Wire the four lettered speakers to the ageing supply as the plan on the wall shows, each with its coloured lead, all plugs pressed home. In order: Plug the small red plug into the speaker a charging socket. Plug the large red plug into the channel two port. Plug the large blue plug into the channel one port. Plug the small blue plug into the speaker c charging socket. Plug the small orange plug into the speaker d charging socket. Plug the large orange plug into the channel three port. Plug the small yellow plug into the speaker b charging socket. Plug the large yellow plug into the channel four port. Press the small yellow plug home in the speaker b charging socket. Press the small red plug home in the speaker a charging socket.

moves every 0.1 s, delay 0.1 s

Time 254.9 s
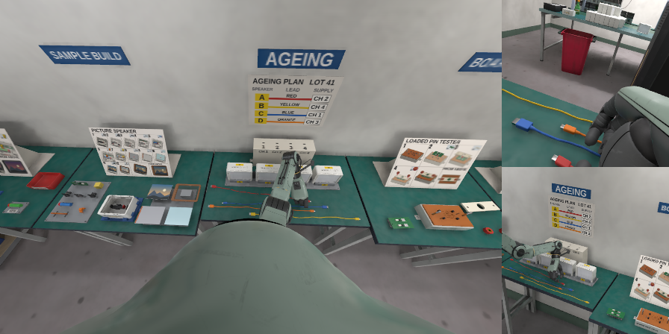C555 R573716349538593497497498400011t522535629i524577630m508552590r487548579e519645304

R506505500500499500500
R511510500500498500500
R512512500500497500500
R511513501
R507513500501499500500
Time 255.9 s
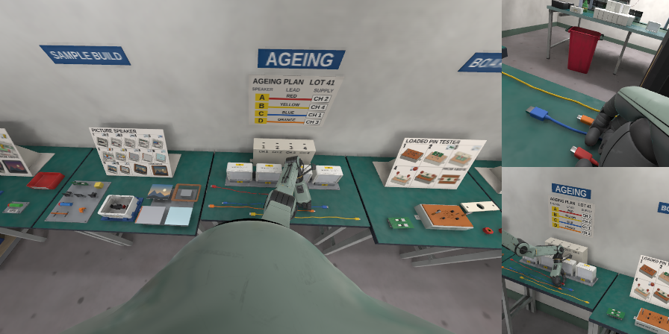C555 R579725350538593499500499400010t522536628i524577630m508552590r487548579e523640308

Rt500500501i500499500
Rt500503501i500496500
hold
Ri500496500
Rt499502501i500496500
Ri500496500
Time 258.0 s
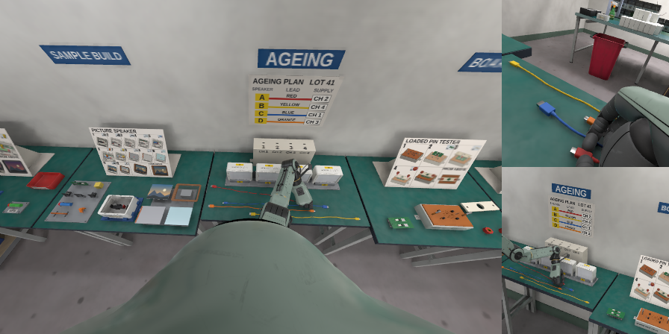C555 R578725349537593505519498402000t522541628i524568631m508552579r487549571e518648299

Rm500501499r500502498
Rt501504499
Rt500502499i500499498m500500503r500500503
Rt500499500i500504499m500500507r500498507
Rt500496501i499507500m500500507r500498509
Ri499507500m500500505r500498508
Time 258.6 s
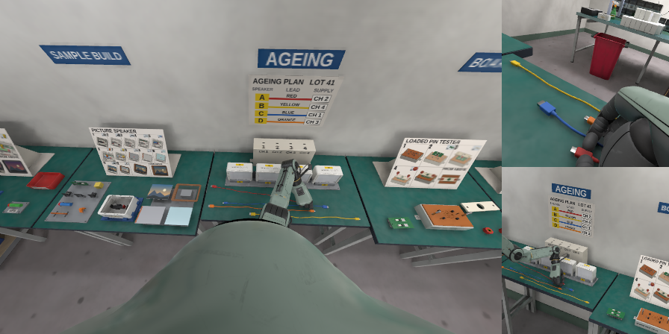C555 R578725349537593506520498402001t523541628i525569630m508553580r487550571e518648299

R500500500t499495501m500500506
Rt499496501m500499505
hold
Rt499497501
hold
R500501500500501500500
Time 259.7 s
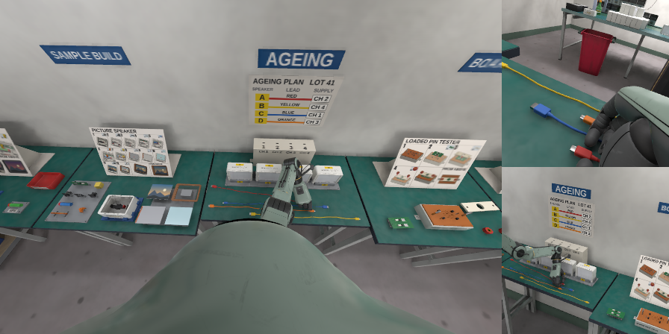C555 R578725350537593502507499400008t522537627i524576630m508552589r487548579e521644305

hold
Rt501499501i500498499
Rt501502500i501496498m500500497r500501497
Rm500500496r500500496
R501503499499501500500t501504500i501496499
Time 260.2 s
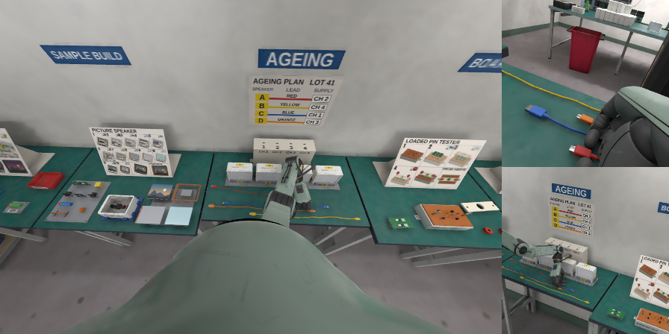C555 R578725350537593499502499400006t522538627i524574630m508552588r487548579e523641308

Ri500497499m500500496r500500497
R500500500500500500500t500503500m500500496r500500497
Rt500503500i500497500m500500496r500500497
Rm500500496r500501497
Rt500503499i501497499m500500496r500501497
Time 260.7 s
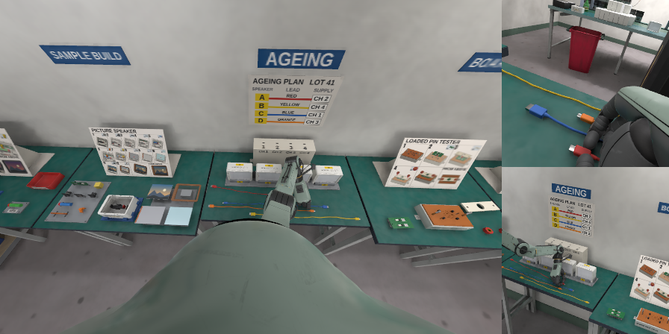C555 R578725350537593499501499400000t523542627i524570629m508552582r487548573e522640308

Rt500504499i501496499m500500496r500501497
Rt499502500i500498500m500501497r500501497
R501499500t500501500i500499500m500501500r499502499
Ri500498500m500501502r500501501
R500499500m500500503r500500502
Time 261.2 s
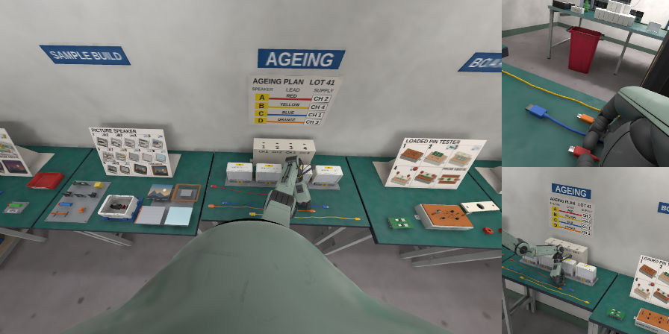C555 R578725350537593499501499400000t523543627i525570630m508553577r487550569e522640308

Rm500500503r500499502
Rt500502500
Rr500500501
hold
hold
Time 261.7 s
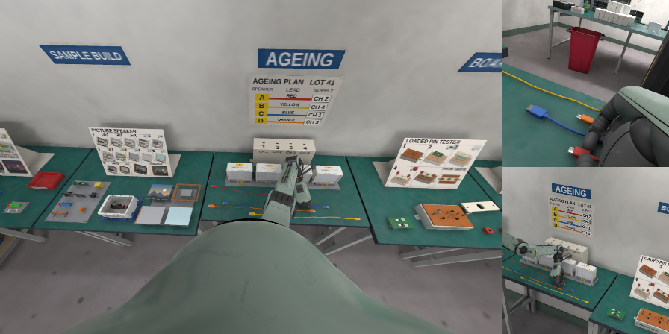C555 R578725350537593499501499400000t523542628i524569630m508553580r486550571e522640308

hold
Rt500501500i500499500
Rt500499500i500501500
hold
Rt500498500i500501500
Ri500502500
Rt500496500i499504500
Rt500493501i499508500m500499503r500499503
Rt500494500m500499506r500498505
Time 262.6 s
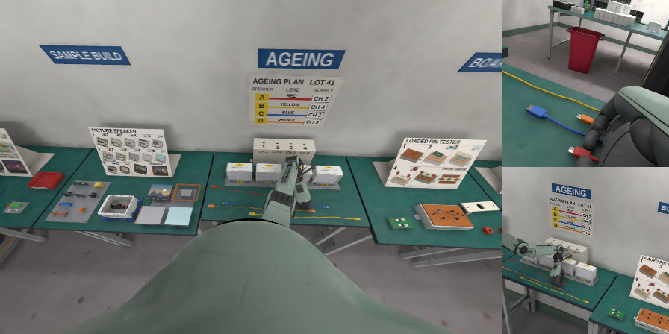C555 R578724350537593499501499400005t522539628i524573631m508553581r487550572e522640308

Rm500500507r500499506
Rm500500505r500499505
Rm500500503r500500503
hold
Rr500500501
hold
Rm500500501
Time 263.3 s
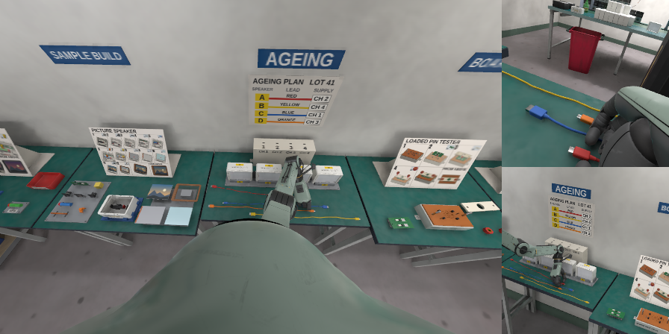C555 R578724350537593499501499400012t522534628i523579631m508552590r487548580e522640308

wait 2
R500499500
R500494499
R498490498
R495487497
R492486497
R489486497
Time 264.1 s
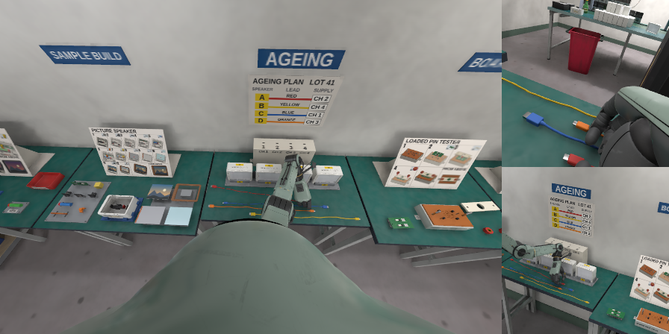C555 R577720349537593499501499400012t522534628i523579631m508552590r487548580e521644304

R489487498
R493493500
R498498500
hold
hold
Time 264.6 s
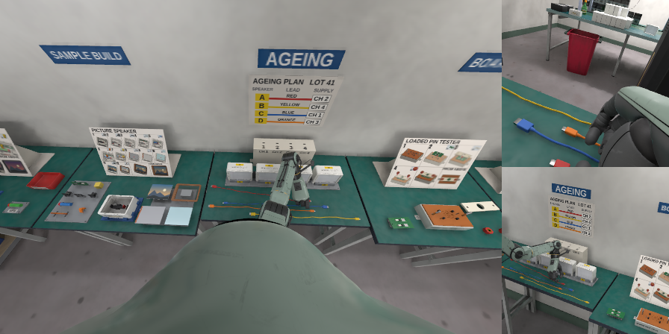C555 R573715348537593499501499400012t522534628i523579631m508552590r487548580e518647301

R505506501
R510512503500501500500t500502500i500497499m500500499r500500499
R511514503t500501501i500498500m499500500r500501500
R510515503500501500500t500501500i500498499r500500499
R507514502t500503499i500497499m500500497r500500498
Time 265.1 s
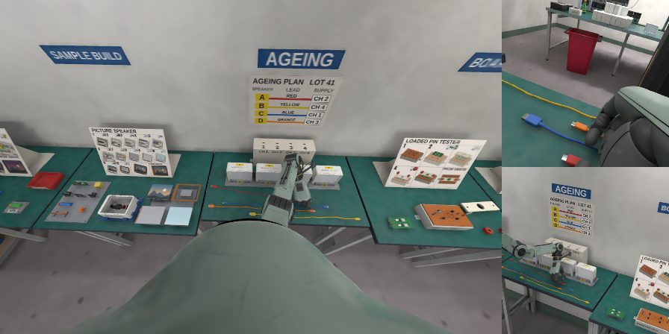C555 R577721349537593498500498400010t522535629i523577630m508552589r487549579e521643305

R503511500t500501500i500501500m500501500r500499500
R500508500m500500501r500500501
R500506500t500499501i500502501m500500502
hold
Rt499497501
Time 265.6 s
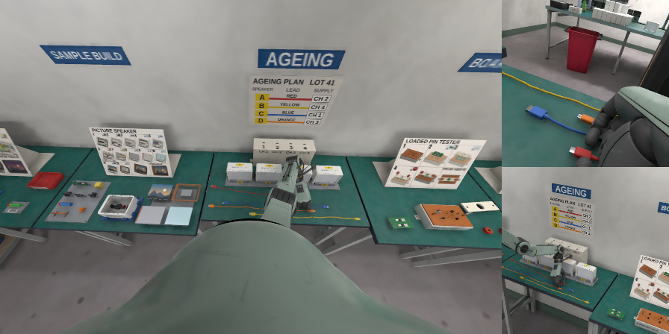C555 R579725350538593498499498400008t523538628i524578630m508552590r487548579e524639310

hold
Rt499496502i500499501
R500503500t499499502
Rt499502502i500496501
Ri500495500
Rt499503501i500495500
Ri501495500
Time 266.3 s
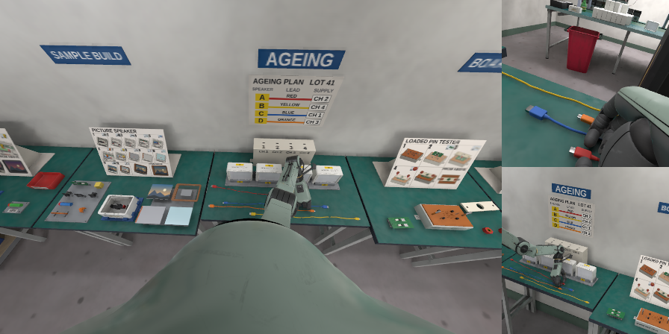C555 R579725350538593499499499400005t523539628i524574631m508552590r487549580e524639310

Ri501495500
Ri500495500
Rt499502501i500495500
Rt500499500i500499499
Rt500503499i501496498m500500498r500500498
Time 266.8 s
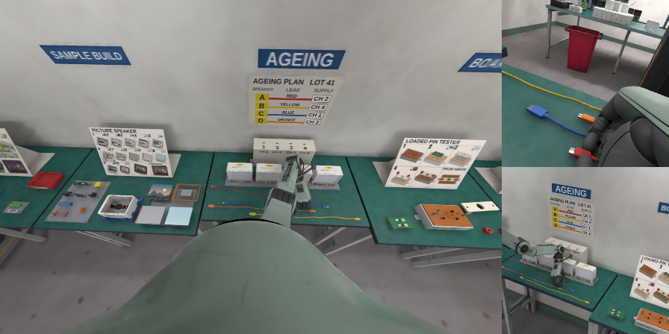C555 R579725351538593499500499400001t523540628i524569631m508552590r487549580e524639310

Rt500505498i501494497m500500496r500500496
hold
Rm500500496r500500496
Rt500505499m500500496r500500497
Rm500500496r500500497
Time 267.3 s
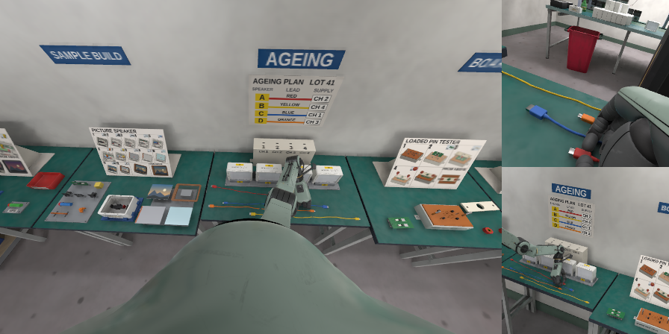C555 R579725350538593499500499400000t523541628i525567630m508552585r487549575e523639310

Rm500500496r500501497
hold
Rm500500496r500501497
hold
R500502499m500501497r500501497
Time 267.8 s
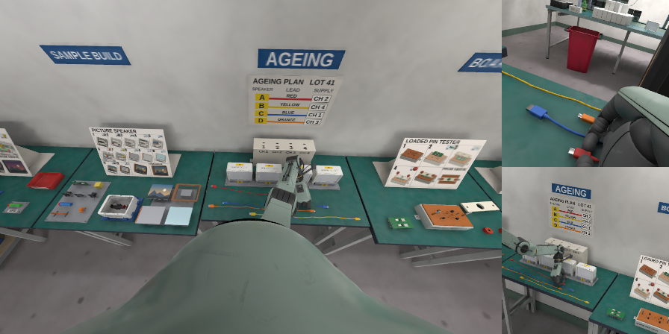C555 R579725350538593499500499400000t523541628i525567630m508552579r487550571e524639310

R499500499
R500496499
R500492499t500506498i501494497m500501499r500501499
R500488500t500504499i501496498
R500488500t500502500i501497499m500500501r500500501
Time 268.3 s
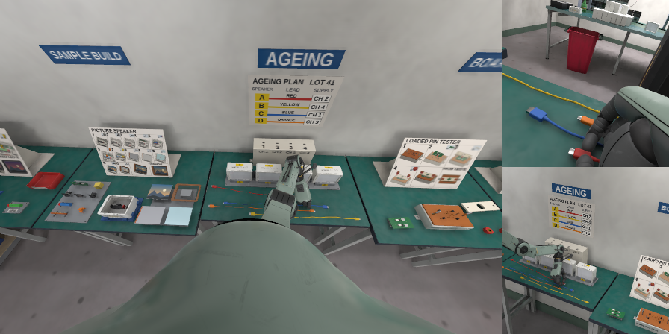C555 R579723350537593498500498400000t523541628i525567631m508554576r487551568e523640308

R500493500m500499503r500499503
Rm500499504
R500500500t500503499r500499503
hold
R499498500
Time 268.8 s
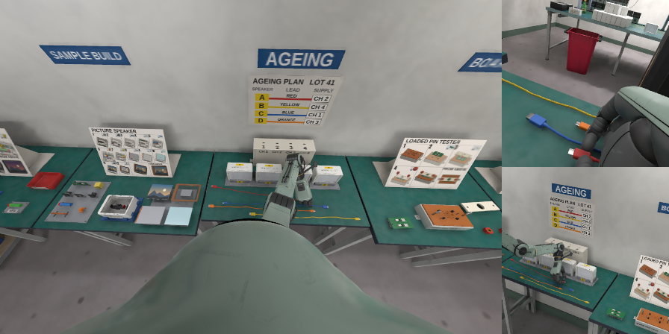C555 R579720350537593498500498400000t522541629i525567631m508553580r487550571e522642306

R497494500500496500500
R493489500500490500500
R489487500500486500500i500497498m500500501
R487486499500483500500t501504498i500496498
R486487499500480500500m500500499r500501499
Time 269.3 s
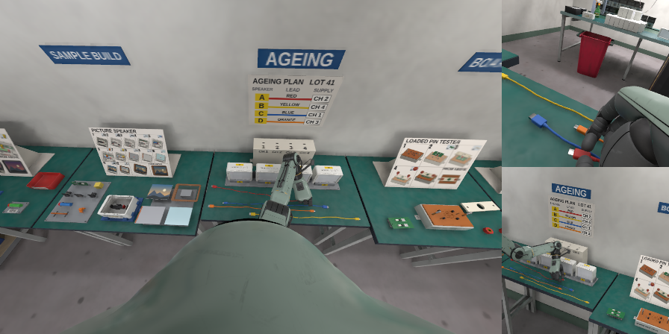C555 R576716350537593502510498400000t522541629i525567631m508553580r487550572e517648299

R484487499499477499500t501505498i501495497m500500497r500501498
R482487499499474499500r500501497
R479486500500472500500t500506498i501494497m500501497
R478485500500470500500r500501498
R477485500500468500500
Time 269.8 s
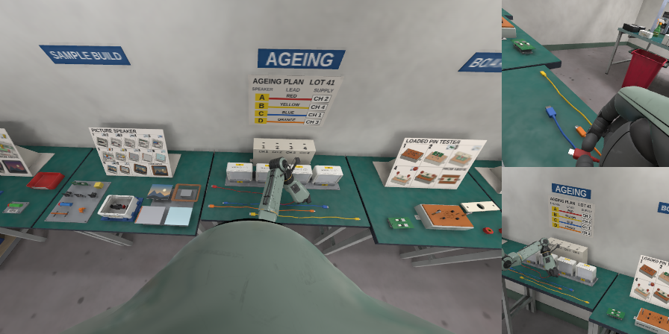C555 R566708351531593519555498416000t522541628i525567631m508553577r487551569e506659280

R476485501499468500500t501505498m500500499
R475486501497468500500
R474487502496467501500
R473487503495468501500
R473487503494469501500
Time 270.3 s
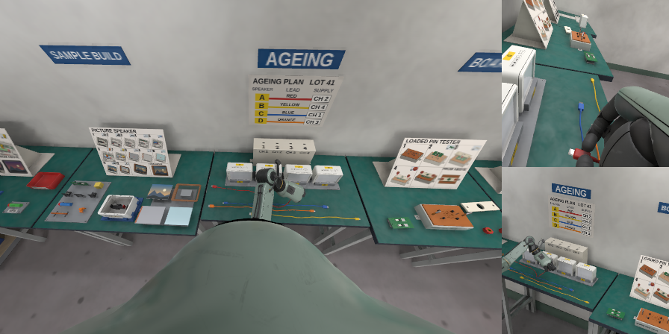C555 R551700352514595529593497464000t522541628i524567631m508554576r487552568e499665259

R472487504493468501500
R472487505493468500500
R472487505494469499500
R472487504494469498500
R472487503494468497500
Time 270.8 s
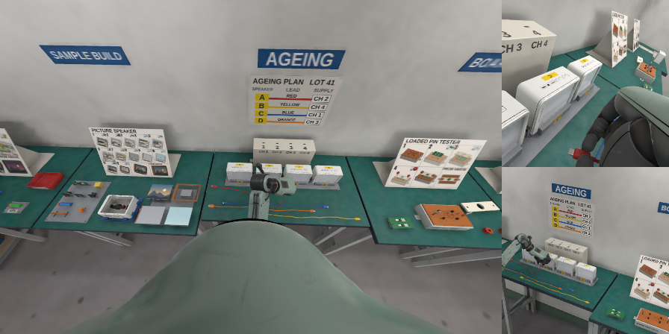C555 R535692353499598520597496524000t522541628i524567631m508554576r487552568e497666250

R471488502494468497500
R472489504494469496500
R473490506494470494500
R473491508494470491500
R473492509494471489500
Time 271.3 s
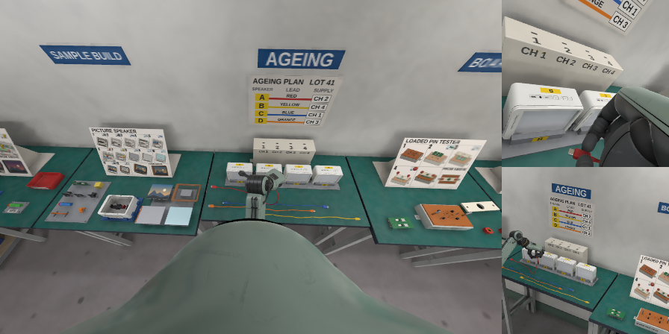C555 R519686354501600506566495575000t522541628i524567631m508554576r487552568e497666247

R473494510495472488500
R473495510496472486500
R474495510497472485500
R475495510499473484500
R476495511501473484500
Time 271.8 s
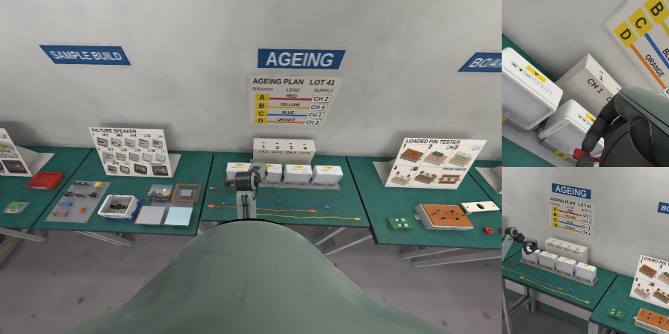C555 R507682359522597503520492598000t522541628i524567631m508554576r487552568e497666250

R476496510502473485500
R475496510504473485500
R475496510506472485500
R476496510508472485500
R478497511509473486500
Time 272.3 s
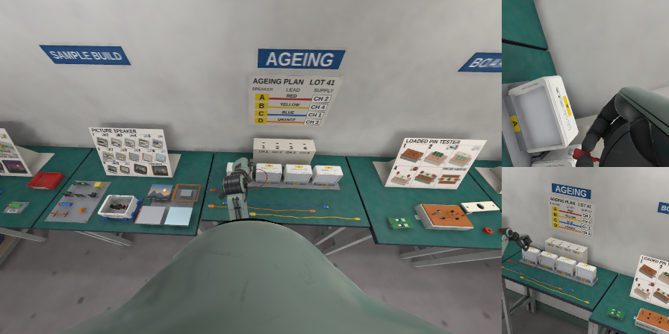C555 R493679366546584528460492591000t522541628i524567631m508554576r487552568e497666247

R480499512510474488500
R483500512511475490500
R486502512510477492500
R489504512509480494500
R490505512510482495500
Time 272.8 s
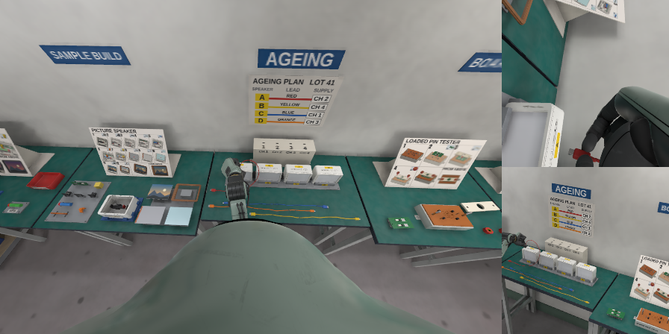C555 R483677375542565564421492560000t522541628i524567631m508554576r487552568e497666242

R491506512509483496500
R493505512509483497500
R493505512509484497500
R493506512509485497500
R493508513509484497500t500504498i501496497
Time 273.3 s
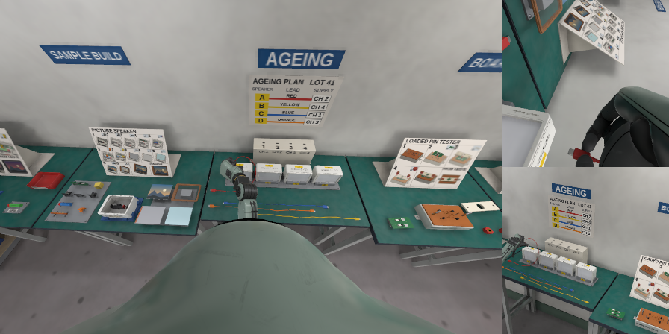C555 R477679382522549585405491530000t522541629i524567631m508554576r487552568e497666243

R494510514508485498500i501495497
R495511512507488499500i501496497m500500501
R496511510505491499500t500502499i500497498m500500502r500499501
R497511507503494499500m500499503r500499502
R498509504m500499503r500499503
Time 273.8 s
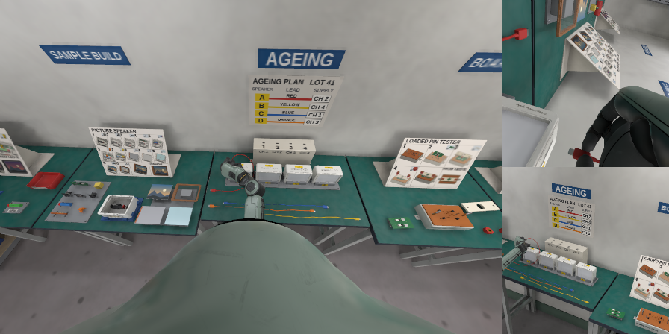C555 R473684390502535593400493505000t522541628i524567631m508554577r487552568e497666251

R500506501m500499503r500499503
hold
hold
R499503500500500498500
R498505500500500497500
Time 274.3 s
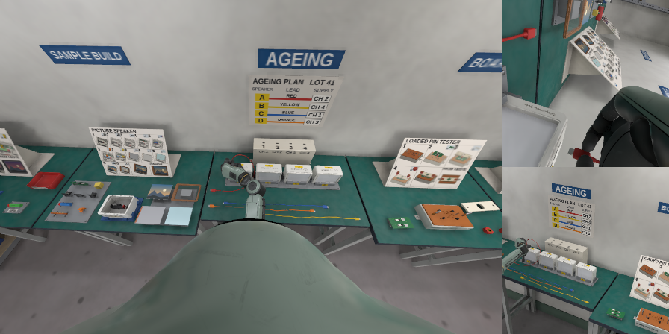C555 R472687391500534594400493502000t522541628i524567631m508552580r487550572e497666253

R498507500499500497500
R498507499499500497500
R499506500500500498500
R499505500
R500504500
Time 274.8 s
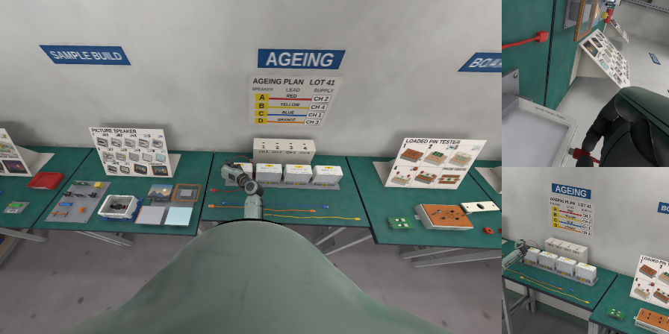C555 R472690391502535594400498502000t522541628i524567631m508552580r487550572e497666253

R501504499m500500501
Rt501504499
R500502500i501496498m500501499r500500499
Rm500501498r500501498
Rm500501497
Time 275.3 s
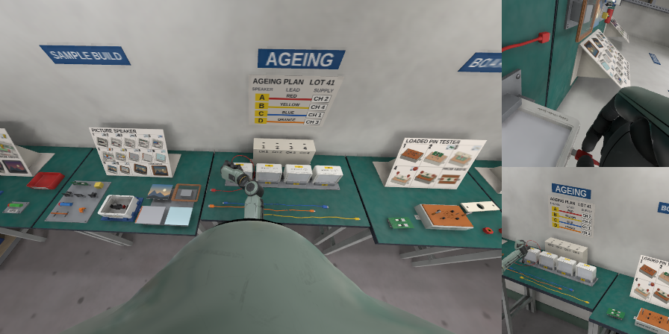C555 R472691391502535594400498502000t522541628i525567631m508553580r487550571e497666253

Rt502505498i501495498r500501498
Rm500500498
Ri501494497m500500498r500501498
R500500500t502506497
R500498500
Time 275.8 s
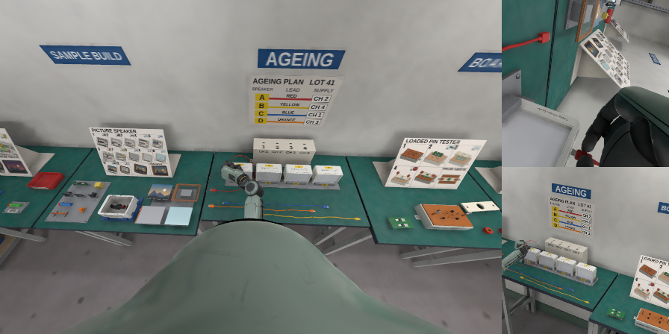C555 R472691391502535594400498502000t522541629i525567631m508554577r487552568e497666253

Rt501505498i500495498
R501499500t501503499i500497499
R501500500m500500502r500499502
R500502500m500500503r500498503
Rm500499504r500498503
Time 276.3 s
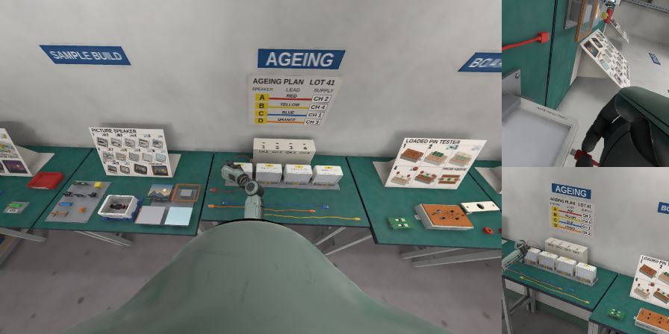C555 R472691391502535594400498502000t523541629i524567631m508554577r487551569e497666253

R500502500500500499500r500499502
R500502500
hold
hold
R500499501t501504498i501496498m500501500
R500497501m500501498r500501499
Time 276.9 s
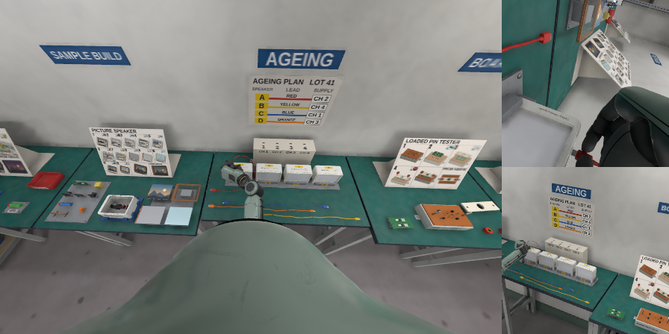C555 R472691391502535594400499502000t523541629i524567631m508553580r487550571e497666253

Rr500501498
R501498500t500503499i500498499m500500499r500500499
R501500500m500500501r500500501
R500502500r500499502
R500502500m500500502
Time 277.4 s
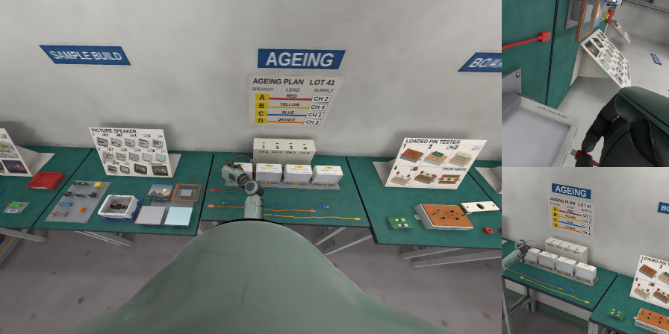C555 R472691391502535594400499502000t523541629i525567631m508553579r487550570e497666253

R500502500
hold
hold
hold
R500498500i501497498
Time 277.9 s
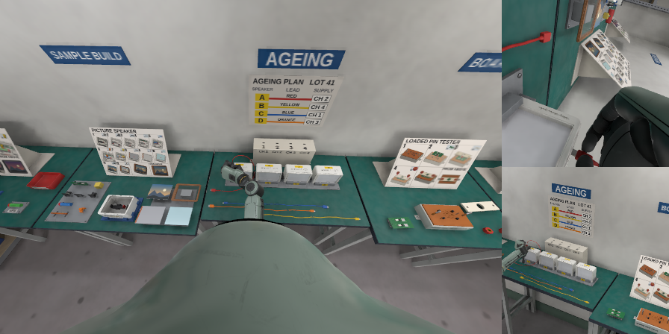C555 R472691391502535594400499503000t522541629i524567631m508553581r487550572e497666253

R500496500
R500497499501500497500
R500500498501501494500i500498499
R499502498501501492500
R499502498501500492500
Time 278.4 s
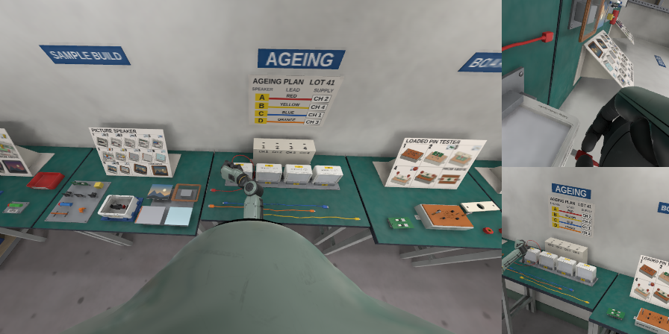C555 R472690390504534594400504503000t522541629i525567631m508553581r487550572e497666252

R499503498
R500503499500500499500
R500503500
R500504500t501503498i501497499
Rt501504498m500500499r500500499
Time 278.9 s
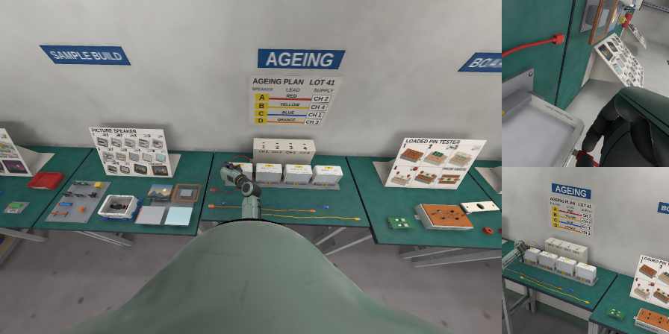C555 R472691390507533594401511503000t522541629i525567631m508553581r487550572e497666251

Ri501496498m500500498r500501498
Rm500500497
Ri500497498m500500499
Rt501503499i500498499
Rm500500502r500500501
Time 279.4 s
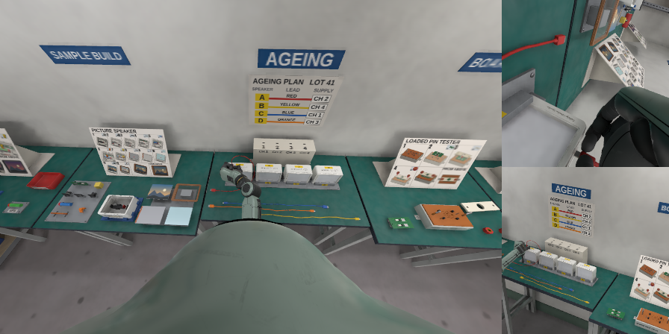C555 R472692390507533594401511503000t522541629i525567631m508553578r487551570e497666251

Rr500499502
R499501500
R499502500
Rm500500501
hold
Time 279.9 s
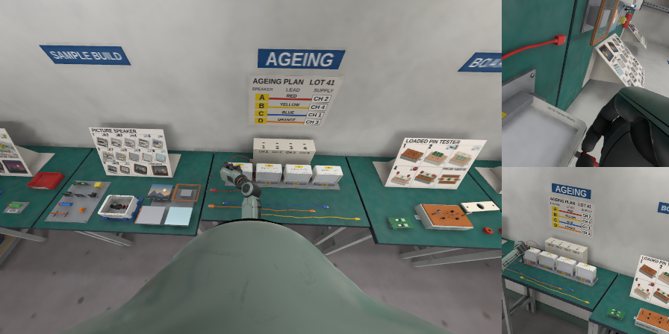C555 R472693390507533594401511503000t522541629i525567631m508553580r487550572e497666251

hold
R500498500
R500495501
hold
hold
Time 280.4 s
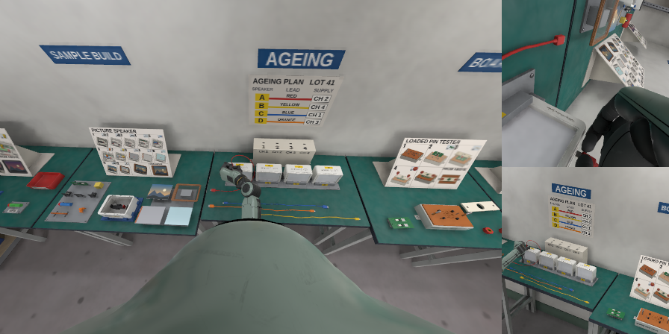C555 R472692390507533594401511503000t523541629i525567631m508553581r487550572e497666251

R501501500
R501503500
R500503500
R500502500
hold
